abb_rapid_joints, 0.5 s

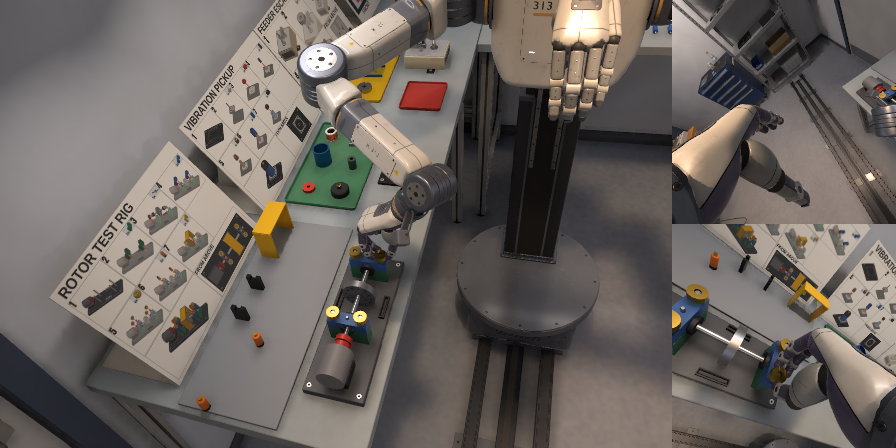R joints 86 41 -102 95 68 -108 151, 533 -295 95, 0 0 -100, -10 -99 0, 14, tips 15 31 124, 24 63 126, 5 57 124, -10 43 56, -22 41 51. L joints 107 12 -60 92 70 -115 70, 507 -7 487, 0 0 -100, -100 0 0, 96, tips 15 12 123, 21 -106 124, 4 -106 125, -13 -107 122, -28 -104 102. Torso joints 749. Base. Camera 1190 -37 948, -61 -32 -73, -30 94 -16
T_ROB_R: MoveAbsJ [85.5,40.9,-102.5,95.3,67.6,-107.7,150.9], vmax, fine, tool0;
T_ROB_R: g_MoveTo 13.6;
T_ROB_R: Set_thumb [14.9,31.4,124.0];
T_ROB_R: Set_index [23.8,62.5,125.8];
T_ROB_R: Set_middle [5.3,57.4,124.3];
T_ROB_R: Set_ring [-10.4,42.6,55.6];
T_ROB_R: Set_little [-21.9,41.4,50.9];
T_ROB_L: MoveAbsJ [107.4,11.9,-60.1,91.9,69.7,-114.9,70.4], vmax, fine, tool0;
T_ROB_L: g_MoveTo 96.0;
T_ROB_L: Set_thumb [15.0,12.0,123.1];
T_ROB_L: Set_index [21.1,-105.7,124.2];
T_ROB_L: Set_middle [4.0,-106.2,125.3];
T_ROB_L: Set_ring [-12.6,-106.9,121.5];
T_ROB_L: Set_little [-28.2,-104.4,102.2];
Set_torso [749.2];
Set_base [0.0,0.0,0.0];

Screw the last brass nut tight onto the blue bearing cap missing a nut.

T_ROB_R: MoveAbsJ [89.4,44.4,-106.2,103.0,61.5,-101.8,139.1], vmax, fine, tool0;
T_ROB_R: g_MoveTo 30.2;
T_ROB_R: Set_thumb [14.2,21.7,124.3];
T_ROB_R: Set_index [24.2,72.3,126.3];
T_ROB_R: Set_middle [6.9,69.6,125.1];
T_ROB_R: Set_ring [-10.4,41.6,57.6];
T_ROB_R: Set_little [-21.9,40.4,51.9];
T_ROB_L: MoveAbsJ [107.5,11.8,-60.0,91.9,69.8,-115.0,70.4], vmax, fine, tool0;
Set_base [0.2,0.0,0.0];
